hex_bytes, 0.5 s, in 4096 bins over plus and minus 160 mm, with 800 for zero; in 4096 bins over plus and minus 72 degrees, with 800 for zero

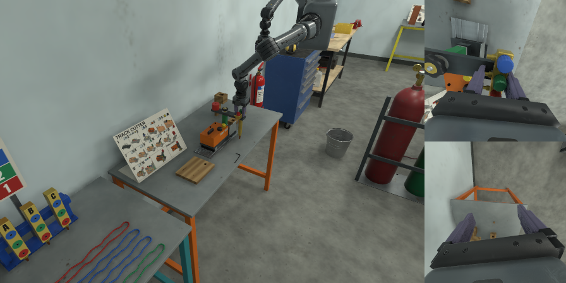R 400 655 2213, 0 100 0, 95 0 -31, 94. L 172 869 1573, 0 100 0, 84 0 -55, 44. Base. Camera 1079, -1 57 82, 100 1 0

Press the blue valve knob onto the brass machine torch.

8008008008008008000008008008007FC804802627800800800
